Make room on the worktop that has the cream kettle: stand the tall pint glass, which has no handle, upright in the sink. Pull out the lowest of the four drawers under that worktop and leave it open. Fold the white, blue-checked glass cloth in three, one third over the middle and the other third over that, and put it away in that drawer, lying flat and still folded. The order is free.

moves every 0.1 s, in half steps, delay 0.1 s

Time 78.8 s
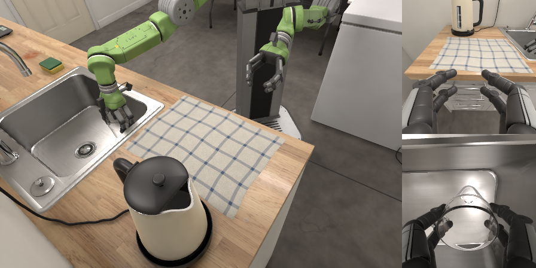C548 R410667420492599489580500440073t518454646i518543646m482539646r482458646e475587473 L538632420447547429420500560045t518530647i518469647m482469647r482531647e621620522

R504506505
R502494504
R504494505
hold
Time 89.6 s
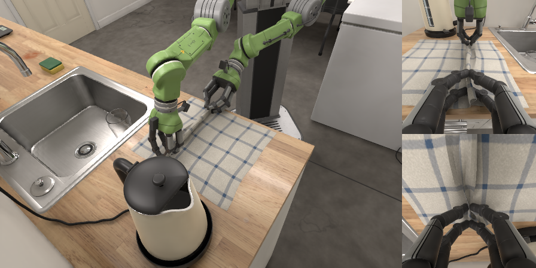C548 R463647367483596478579500438000t518494648i518508647m482505647r482495647e504587452 L497646411444542429421500562000t518504647i518495647m482492643r482508643e593612503

R508486503 L506478499
R513464501 L508458495
R514450500 L509446494
R514456504t500528483i500463476m500465475r500535475 L510454499
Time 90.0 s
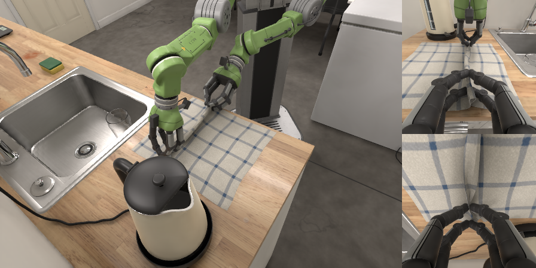C548 R465642367483596478579500438000t518494648i518508647m482505647r482495647e506587452 L498640410444542429421500562000t518504647i518495647m482492643r482507643e594611503

R508470505t500526484i500464478m500466477r500534477 L507472500
Rt500520489i500473485m500474485r500526485 L503490502
Rt500516492i500478489m500480489r500520489 L502498501
R502500501
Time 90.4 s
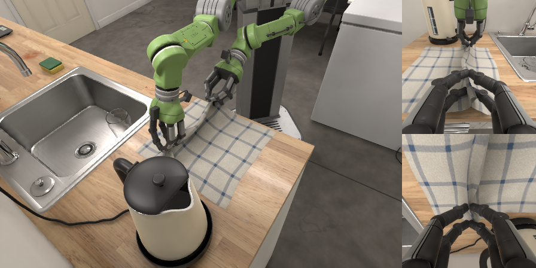C548 R466638367483596478579500438000t518494648i518509647m482505647r482495647e506586452 L499636410444542429421500562000t518504647i518495647m482492643r482507643e595611503

hold
Rm500479489
hold
R505496503
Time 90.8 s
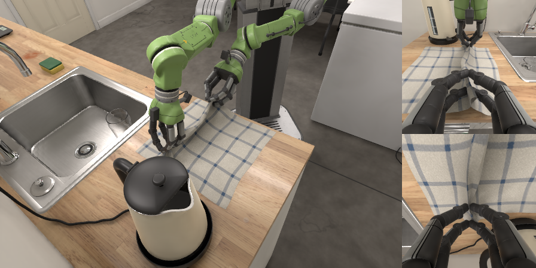C548 R466638367483596478579500438000t518494648i518509647m482505648r482495647e506586452 L499636410444542429421500562000t518504647i518495647m482492643r482507643e595611503

hold
hold
R501498503
hold
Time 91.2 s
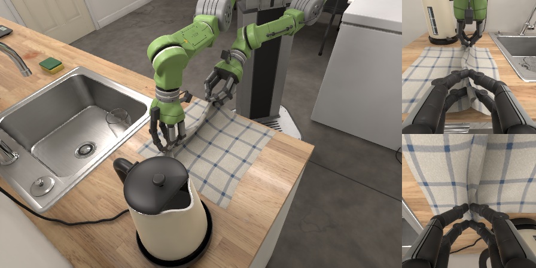C548 R466638367483596478579500438000t518494648i518509647m482505648r482495647e506586452 L499636410444542429421500562000t518504647i518495647m482492643r482507643e595611503

hold
hold
hold
hold
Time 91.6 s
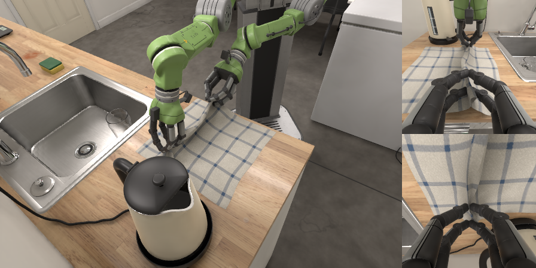C548 R466638367483596478579500438000t518494648i518509647m482505648r482495647e506586452 L499636410444542429421500562000t518504647i518495647m482492643r482507643e595611503

hold
hold
hold
hold
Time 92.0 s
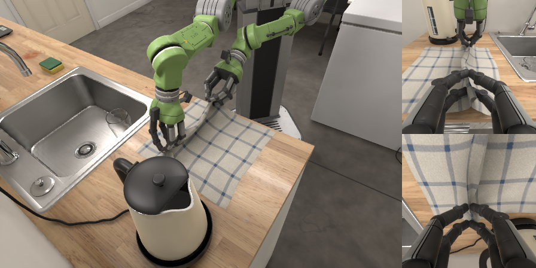C548 R466638367483596478579500438000t518494648i518509647m482505648r482495647e506586452 L499636410444542429421500562000t518504647i518495647m482492643r482507643e595611503

hold
hold
hold
hold
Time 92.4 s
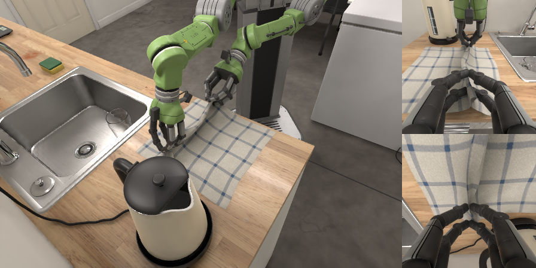C548 R466638367483596478579500438000t518494648i518509647m482505648r482495647e506586452 L499636410444542429421500562000t518504647i518495647m482492643r482508643e595611503

hold
hold
hold
hold
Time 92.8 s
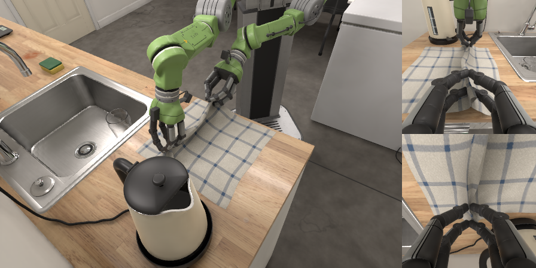C548 R466638367483596478579500438000t518494648i518509647m482505648r482495647e506586452 L499636410444542429421500562000t518504647i518495647m482492643r482508643e595611503

hold
hold
hold
R513476494498500499500 L514476492496500495500
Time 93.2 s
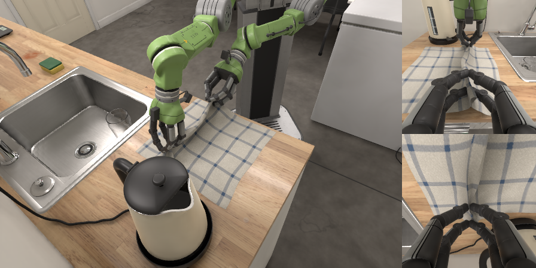C548 R466638367483596478579500438000t518494648i518509647m482505648r482495647e506586452 L499636410444542429421500562000t518504647i518495647m482492643r482508643e595611503

R525452483498500496500 L527452484492500490500
R533436478496498495500 L534438476490500489500
R533436478496500495500 L536440478490500486500
R534438476496500495500 L535440475490500486500
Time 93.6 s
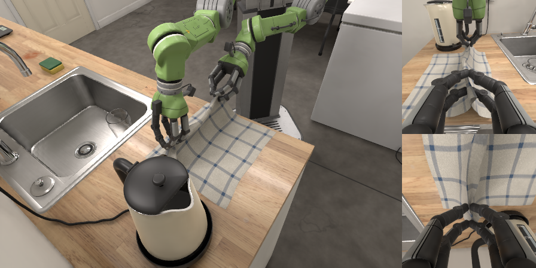C548 R471628362486596476579496439000t518494648i518509647m482505648r482495647e507581449 L505626405447542426422510562000t518504647i518495647m482492643r482507643e596610502

R536440473496500495500 L536442473488500485500
R539446472494500494500 L541448469486500484500
R543452470493500493500 L545454467486500484500
R544466468494500491500 L542466467486500484500
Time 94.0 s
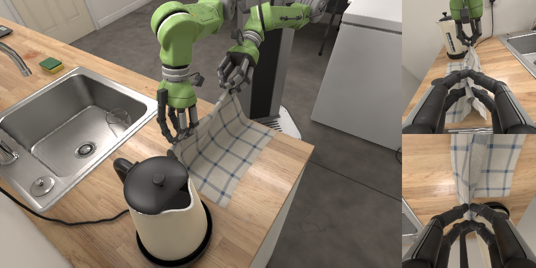C548 R479617355490596472579491439000t518494648i518509647m482505648r482495647e509574445 L513615398452541423424524560000t518504647i518495647m482492643r482507643e598607500

R536482473494500491500 L535484475487498483500
R510514495 L508514495490498489500
R482540517 L482542517
R464552531502500501500t500518491i500476488m500477488r500522488 L464554531502500504500
